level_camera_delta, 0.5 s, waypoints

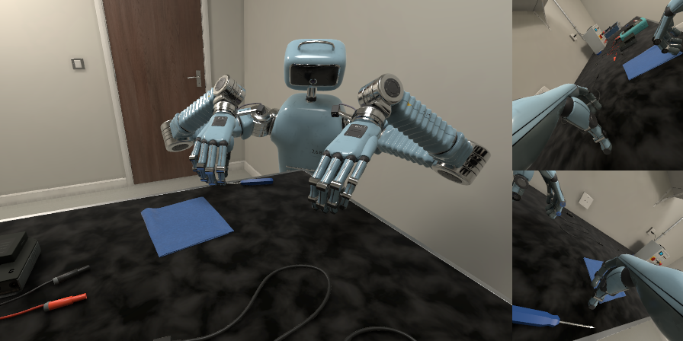R -82 282 643, 1 100 1, -17 1 -99, 30, tips 16 66 127, 25 112 127, 7 112 127, -11 113 123, -28 116 106. L 155 263 510, 0 100 1, 62 -1 78, 81, tips 16 -40 127, 25 -138 128, 6 -136 127, -11 -136 122, -27 -139 106. Camera 334, 0 38 92, 100 -1 0

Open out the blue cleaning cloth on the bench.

R447500459499541501494t500503499i500498500m500499500r500498500l500497500 L433505491499514501498t500507499i500509500m500510500r500509500l500508500
